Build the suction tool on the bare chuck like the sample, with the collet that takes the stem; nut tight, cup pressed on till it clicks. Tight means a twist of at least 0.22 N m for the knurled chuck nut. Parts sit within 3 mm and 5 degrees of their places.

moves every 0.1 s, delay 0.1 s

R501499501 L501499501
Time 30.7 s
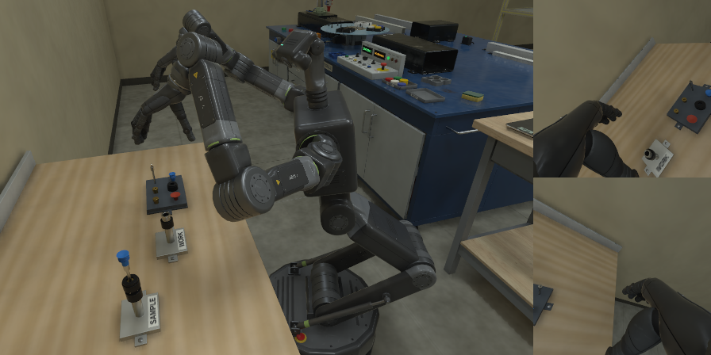C530 R418589558501600500400501506096t515488623i521606624m504606625r487607622l472604602e473587613 L438585449500600500600500493096t515512623i521394624m504394625r487393622l472396602e486595401

hold
Li501500500r500511501l500502501
Li502500500m501500500r500542494l502524507
Li502500500m502500500r502563467l506554496
Lr503549448l507560467
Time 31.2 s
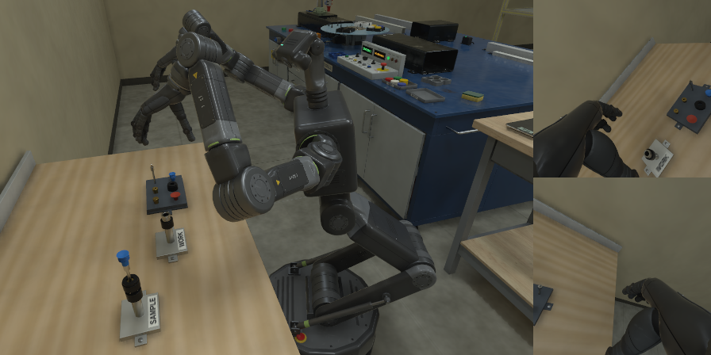C530 R417589558501600500400501506096t515488623i521606624m504606625r487607622l472604602e473587613 L438586449500600501600500493096t515512623i523395624m505394625r487426619l473413608e486595401

Ll505536455
Ll501509467
Lr500500496l500499486
Lr500500498l500499496
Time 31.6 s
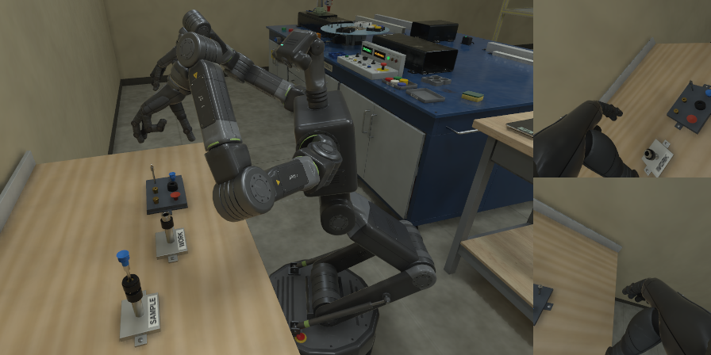C530 R417589558501600500400501506096t515488623i521606624m504606625r487607622l472604602e473587613 L438586449500600501600500493096t515512623i523394624m506394625r490461570l479462564e486595401

R505499504 L500501504r500499496l500499497
R510499510e509495513 L496505509500498500500i500502501e501498500
R518499518e518491524 L490514519500496500500t500495501i500507501m500505500e502493501
R527498526e526489533 L485522529500495500500e501490503
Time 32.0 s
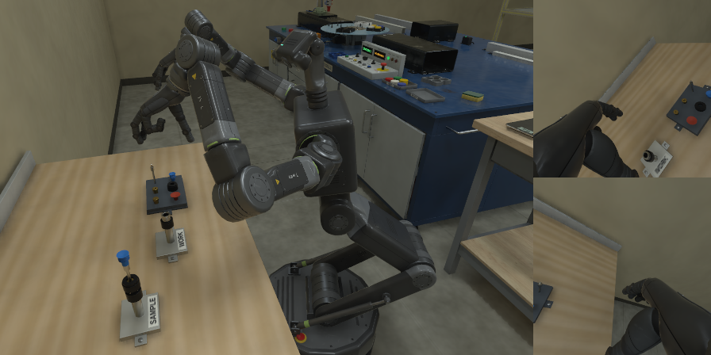C530 R420589560501600500400501506096t515488623i521606624m504606625r487607622l472604602e474587615 L436587451500600501600500495096t515512623i523396625m506394625r490460567l478461560e486595401

R532499531e531491536 L481528535500494500500t500492501i501505500m500510500e493492508
R533498533e535491536 L479530537500493501500t500493500i501505500m500505500
R532499533e537492533 L478532536500492501500t500489500i500509500m500508500
R531498531e537495531 L477532537500492500500t500495500i500505500
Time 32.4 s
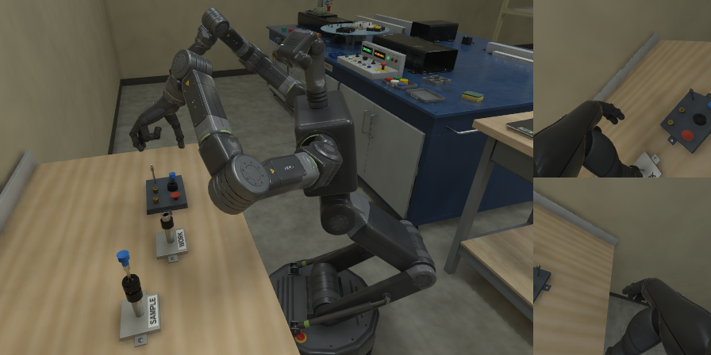C530 R432589573500600500400500507096t515488623i521606624m504606625r487607622l472604602e486583629 L429599465500600500600500504083t515502624i524405626m506403625r490460566l478461560e484592404

R527499527e529501524 L477532538500492500500t500492500i500507500m500510500
R521499519 L477531538500492501500t500494500i500505500m500512500
R512500511 L477532537500493501500t500489500i500510500m500512500
R505498504 L477531536500493501500t500498500i500503500m500503500
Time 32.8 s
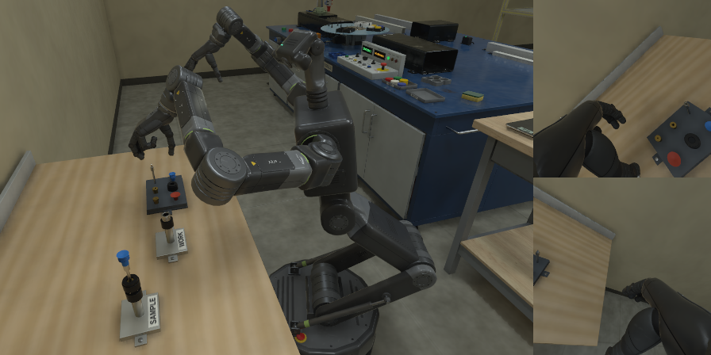C530 R442589582500600500400500507096t515488623i521606624m504606625r487607622l472604602e499582639 L419613480500600500599500515062t515492624i524414625m506416625r490460566l478461560e473593414

L478534534500493500500t500491500i500505500m500503500r500500499l501500499
L481535531500493500500t500499500m501503500l501500500
L485537525500495501500t500494500i500508500m500509500e484512524
L489540518500496501500t500491500i500512500m500511500e489515515
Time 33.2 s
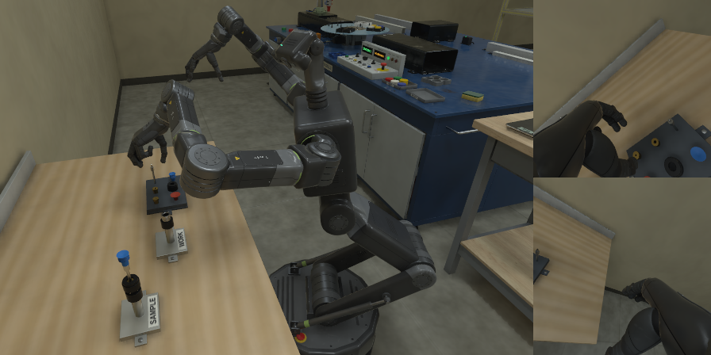C530 R442589583501600500400501506096t515488623i521606624m504606625r487607622l472604602e500583640 L410627494501600500597499525050t515486624i524420626m506422625r490460566l479461559e463597427

L494536510t500489500i500507500m500505500e493516508
L498527504t500496500i500506500m500504500e497514501
L500516500t500497500
L501509499t500495499i500505499m500504499l500500499
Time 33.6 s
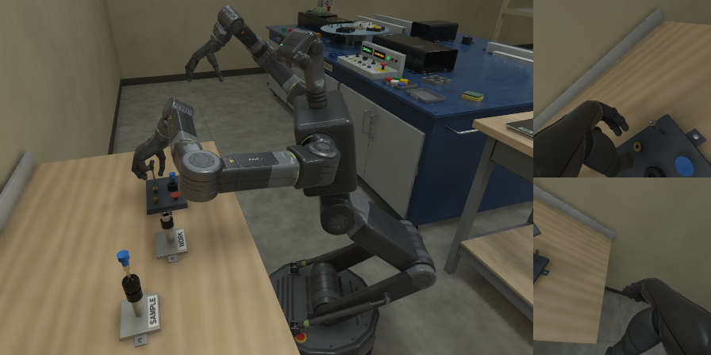C530 R443589583501600500400501506096t515488623i521606624m504606625r487607622l472604602e500583640 L407641498500600500596500527031t515477624i524431626m506430625r490460566l479461559e459603432

L501504499t501487497i499507498m500507498r500500497l500500497
Lt500499500i500501500m500501500r500500501l500500501
Lt499504501i500497501m500497501r500500501l500500501
hold
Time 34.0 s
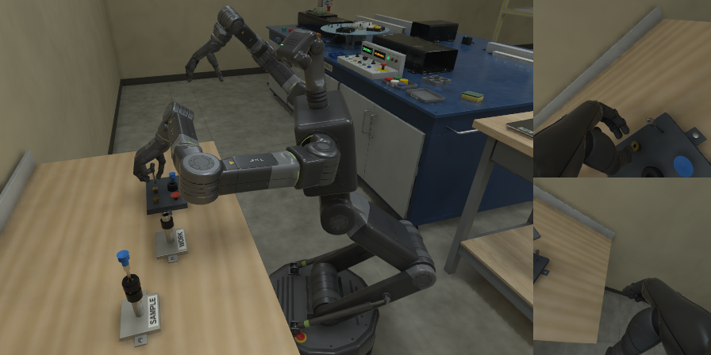C530 R443589583501600500400501506096t515488623i521606624m504606625r487607622l472604602e500583640 L407643498500600500596500527018t516469623i523436624m506436624r490460564l479461558e459604431

hold
Li500499500
hold
R502498499 L502498499
hold
L502498499
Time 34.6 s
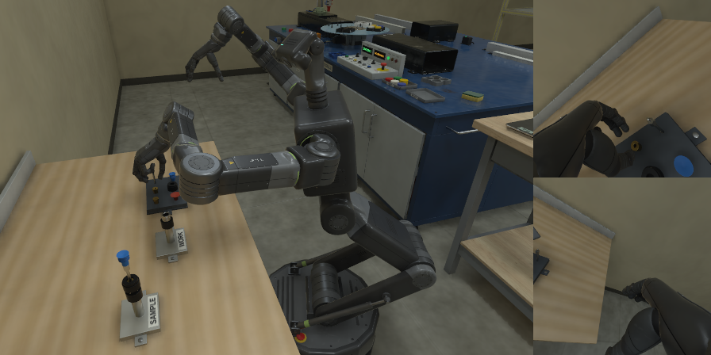C530 R443589583501600500400501507096t515488623i521606624m504606625r487607622l472604602e500583640 L407643498500600500596500527028t515475624i524432625m506432625r490460566l479461559e459604431

R502498499
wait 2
R501499499 L501505499
L501511499
L502517499
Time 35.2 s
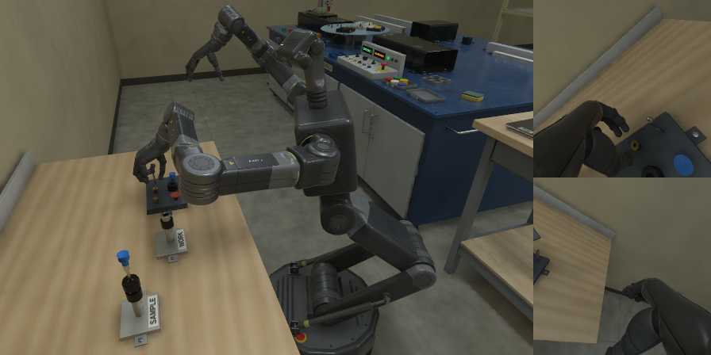C530 R443588583501600500400501506096t515488623i521606624m504606625r487607622l472604602e500582640 L408644498500600500596500527028t515475624i524432625m506432625r490460566l479461559e459604431

L501519499t500497500i500503500m500503500
L501517499501500500500i500502500m500502500
L501512500t501492498i500504499m500504499r500499498l500500498
L502506500t500496500i500504500m500504500r500499500l500500501
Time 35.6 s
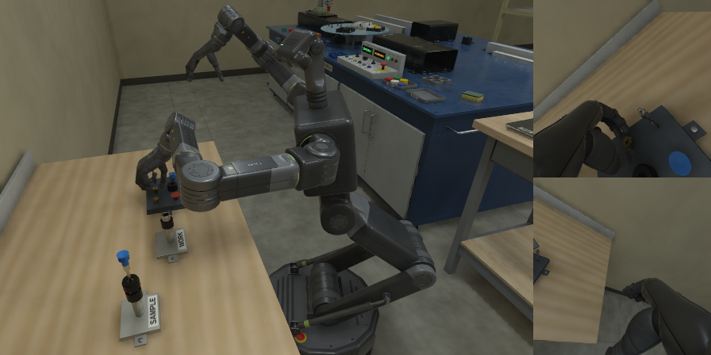C530 R443588583501600500400501506096t515488623i521606624m504606625r487607622l472604602e500582640 L408651498500600500596500527023t515472624i524434625m506434625r490460566l479461559e459609430

L501502500t500497500i500504500m500505500r500500501l500500501
L501500499500499501500i500504500m500504500
L501500499500498500500t500497500i500505500m500505500
Lm500505500
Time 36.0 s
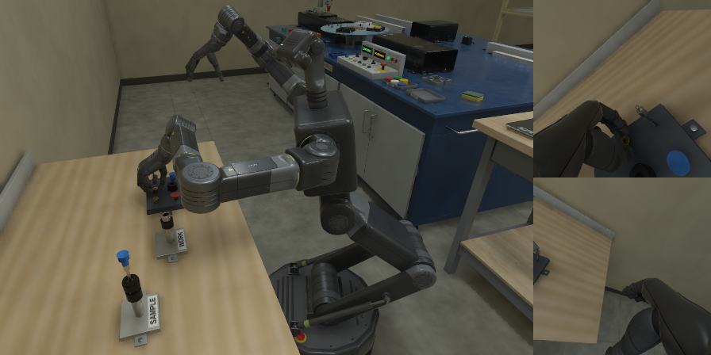C530 R443588583501600500400501506096t515488623i521606624m504606625r487607622l472604602e500582640 L408653498499600500596500528014t515468624i524439625m506439625r490460566l479461560e459610430

L501499500t499500500i500500499m500500499
Lt500496499i499501499m500501499r500500499l500500499
Lt501491497i499503499m500503498r500500497l500500497
Lt501490497i499505499m500505498l501500497
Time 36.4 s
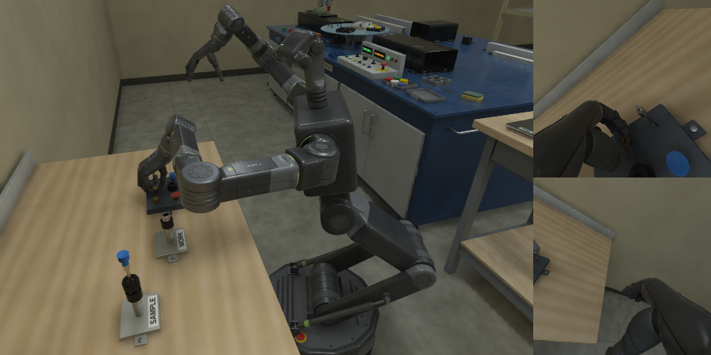C530 R443588583501600500400501506096t515488623i521606624m504606625r487607622l472604602e500582640 L408653498500600500596500529013t515468624i524440625m506440625r490460566l478461559e459610431

Lr500500497
Li499506498m500506498r500500497l501499498
Lr500500497l501500498
Lr500500497l500500498
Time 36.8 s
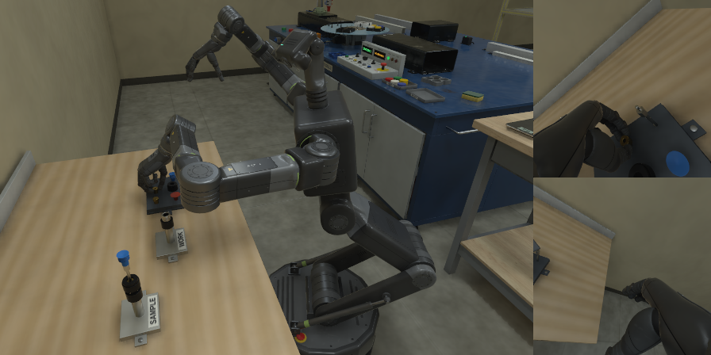C530 R443588583501600500400501506096t515488623i521606624m504606625r487607622l472604602e500582640 L408653498500600500596500529011t515466624i523441625m506440625r490460561l479460556e459610431

Lr500500497l500500498
L501495500
L501488500r500499498l500499498
L501478499e501488500
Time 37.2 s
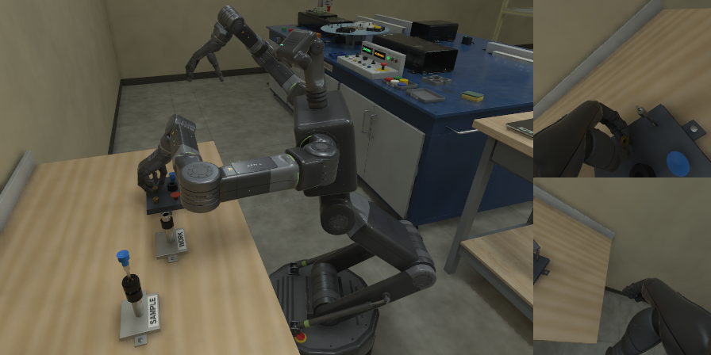C530 R443588583501600500400501506096t515488623i521606624m504606625r487607622l472604602e500582640 L408652498500600500596500529010t515466624i523441625m506440625r491460558l479460553e459610431

L502466498e502481500
L503456494r499499499l500499499e504478498
L506451487e507478493
L510454476e512481484
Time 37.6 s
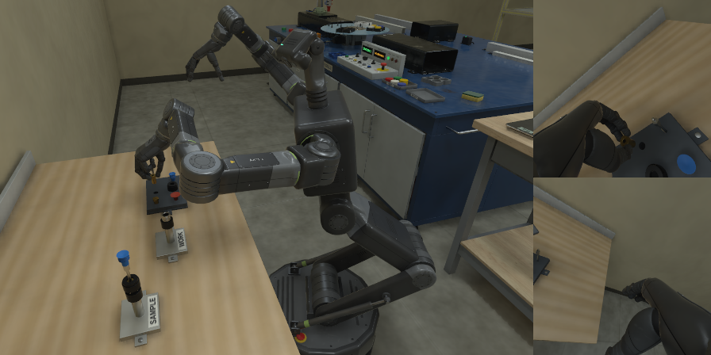C530 R443588583501600500400501506096t515488623i521606624m504606625r487607622l472604602e500582640 L408640497500600500596500529010t515466624i523441625m506441625r490459557l479459552e460603431

L515460465r500499499e518485474
L519471457
L523481451
L524490449
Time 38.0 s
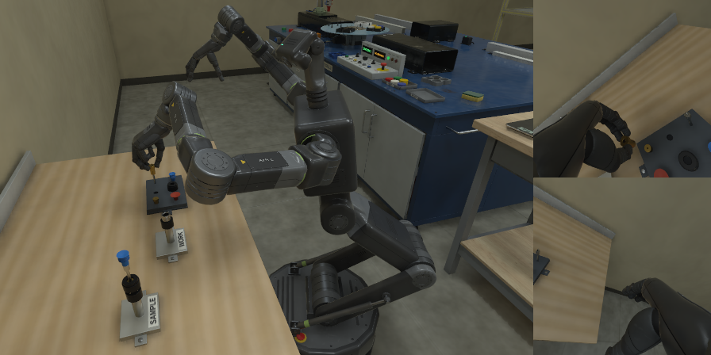C530 R443588583501600500400501506096t515488623i521606624m504606625r487607622l472604602e500582640 L414623482500600501596500529010t515466624i523441625m506441625r490458556l478458551e467597421

L524494448
L523496448
L523498449e541507465
L522499450
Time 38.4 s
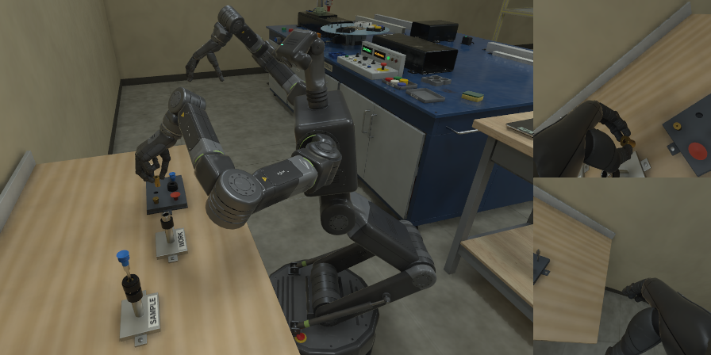C530 R443588583501600500400501506096t515488623i521606624m504606625r487607622l472604602e500582640 L424621460500600501596500529010t515466624i523441625m506441625r490458556l478458551e481600404

L522500453
L518504461
L513511473
L508513485
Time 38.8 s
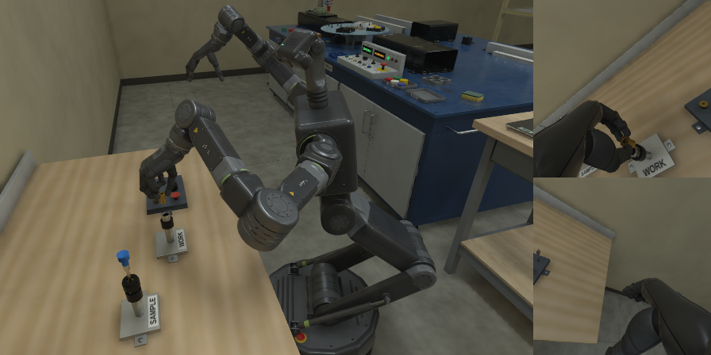C530 R443588582501600500400501506096t515488623i521606624m504606625r487607622l472604602e500582640 L431623442500600501596500529010t515466624i523441625m506441625r490458556l478458551e498604392

L503510494
L501505499
hold
hold
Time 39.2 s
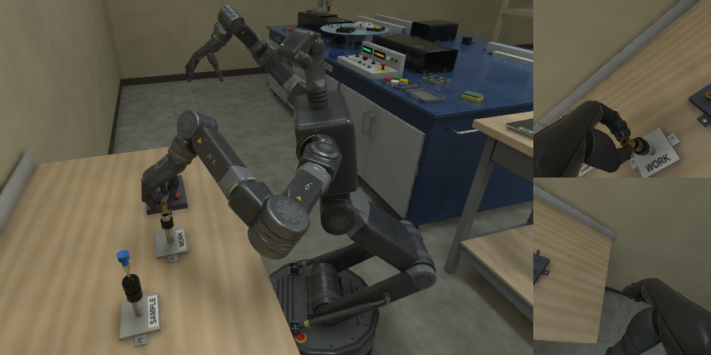C530 R443588582501600500400501507096t515488623i521606624m504606625r487607622l472604602e500582640 L432627439500600501596500529010t515466624i523441625m506441625r490458556l478458551e503607389

hold
hold
hold
L501499502
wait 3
L501500500
L500502500
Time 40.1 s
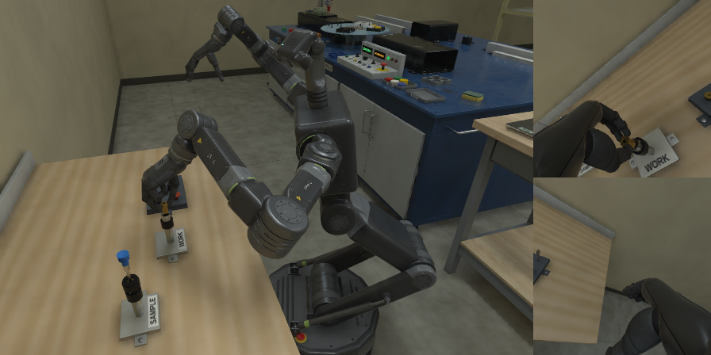C530 R443588583501600500400501506096t515488623i521606624m504606625r487607622l472604602e500582640 L432627440500600501596500529010t515466624i523441625m506441625r490458556l478458551e502607390

hold
L501500500
hold
Li500504499m499506497r500499500
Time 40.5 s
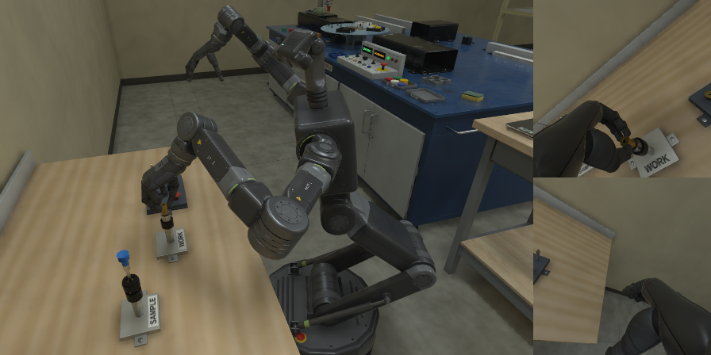C530 R443588582501600500400501506096t515488623i521606624m504606625r487607622l472604602e500582640 L432628440500600501596500529010t515466624i523441625m506441625r490458556l478458551e503607389

hold
hold
hold
L501501500
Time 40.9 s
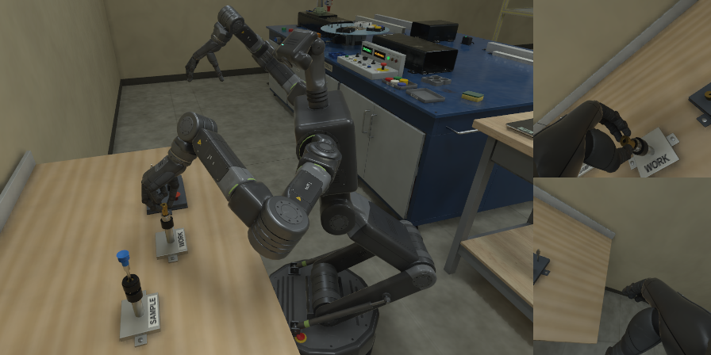C530 R443588583501600500400501506096t515488623i521606624m504606625r487607622l472604602e500582640 L432628440500600501596500529010t515466624i524441625m506441625r490457556l478458551e503607389

L501503500
L502504500
hold
hold
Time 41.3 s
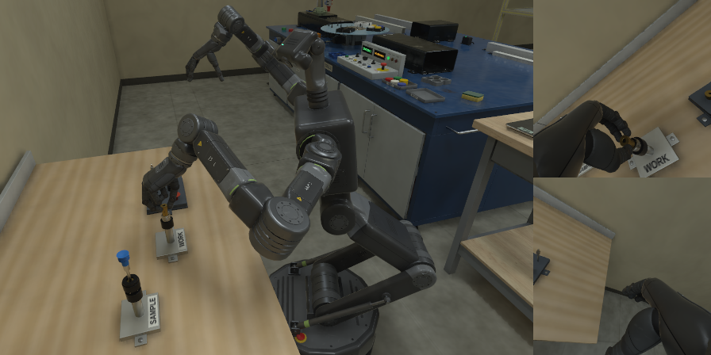C530 R443588583501600500400501506096t515488623i521606624m504606625r487607622l472604602e500582640 L432629440500600501596500529010t515466624i524441625m506441624r490457556l478458551e503608389

L501501500500500500500t501491498m500504499
hold
hold
L501499500
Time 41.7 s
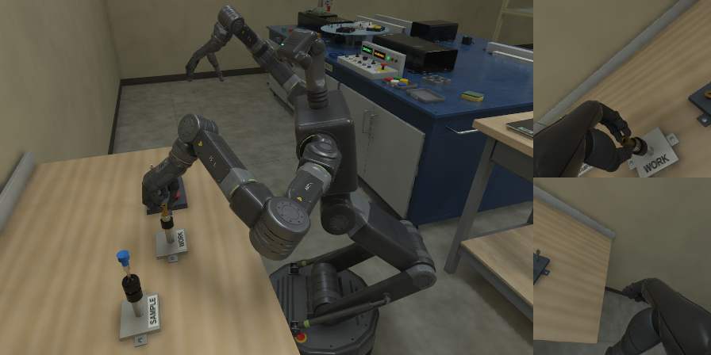C530 R443588583501600500400501506096t515488623i521606624m504606625r487607622l472604602e500582640 L432629440500600501596500529010t516466624i524441625m506441625r490457556l478458551e503608389

L501497500
L501497500
hold
hold
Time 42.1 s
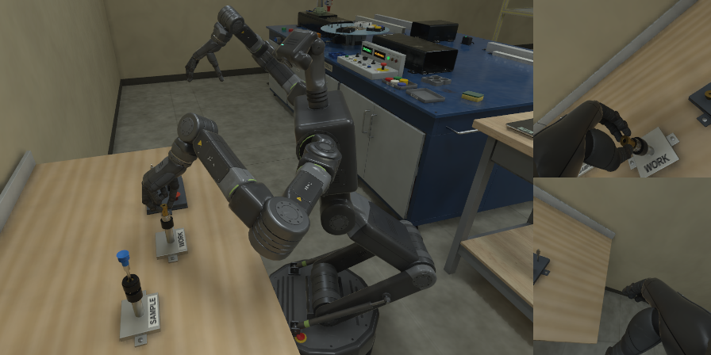C530 R443588582501600500400501506096t515488623i521606624m504606625r487607622l472604602e500582640 L432628440500600501596500529010t516466624i524441625m506441625r490457556l478458551e503608389

L501498501
L501498502
hold
hold
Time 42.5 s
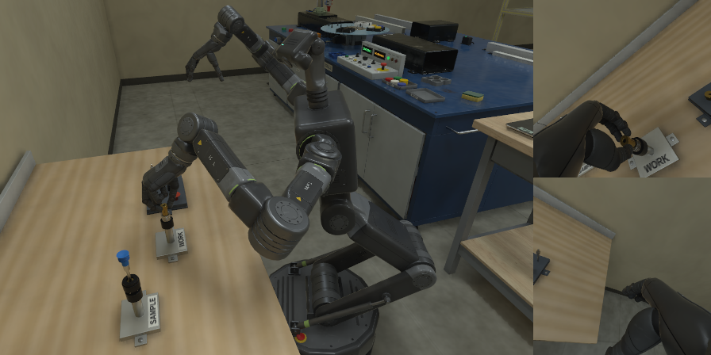C530 R443588582501600500400501506096t515488623i521606624m504606625r487607622l472604602e500582640 L432628440500600501596500529010t516466624i524441625m506441625r490457556l478458551e503607389

hold
L502498500
L502499500
L502501500
L502504500
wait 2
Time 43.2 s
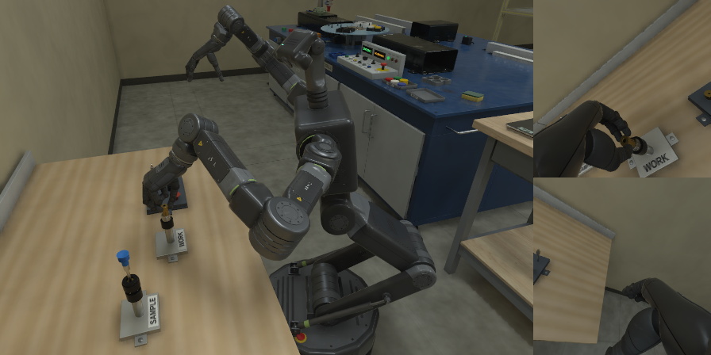C530 R443588583501600500400501506096t515488623i521606624m504606625r487607622l472604602e500582640 L432629440500600501596500529010t516466624i524441625m506441625r490457556l478458551e503608389

hold
L500502501t499495498i499503499m501503498
L500506500
L500508500m500503499
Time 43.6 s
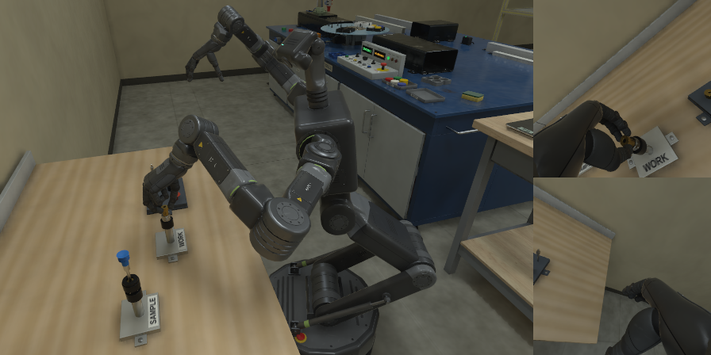C530 R443588583501600500400501506096t515488623i521606624m504606625r487607622l472604602e500582640 L432630440500600501596500529010t516466624i524441625m506441625r490457556l478458551e503608389

L500507500t500495499i499502499m500503499
Lt500498500i500501500m500501500
L501500500500499500500t501500500i500499500m500499500
L501499500500498500500t501501500i500498500
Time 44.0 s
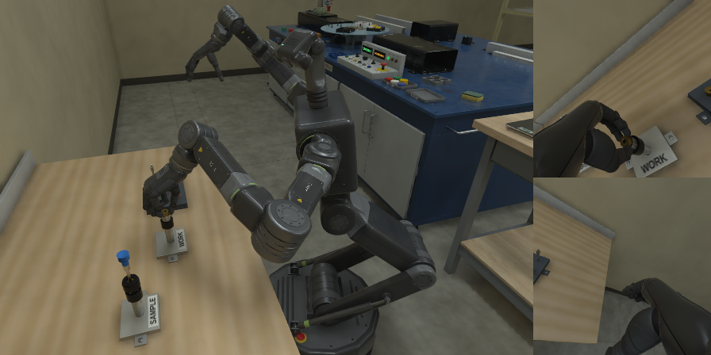C530 R443588582501600500400501506096t515488623i521606624m504606625r487607622l472604602e500582640 L432633440500600501596500529011t515467624i524441625m506441625r490457556l478458551e504609389

L501498500t500502500i500498500m500498500
L501491501500499500500t500502500i500497500m500497500
L500484505i500498500
L494482520t500507500i500492500m500492500r500501502l500501501
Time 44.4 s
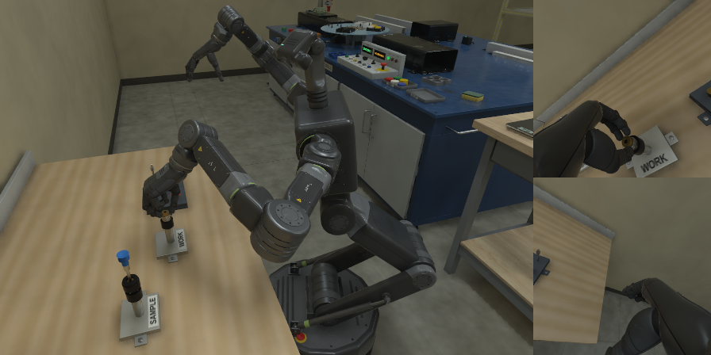C530 R443588582501600500400501506096t515488623i521606624m504606625r487607622l472604602e500582640 L432632440500600501595500531016t515470624i524438625m506438625r490457556l478458551e503609389

L487486536t500503500i500497500m500497500r500502506l500502505e464487518
L482492548500501500500t500507500i500493500m500494500r500501505l500501504e456485526
L480497552t500502500i500498500m500498500l500501502e455488530
L481500553t500507500i500493500m500493500r500500502l500500502e457489533
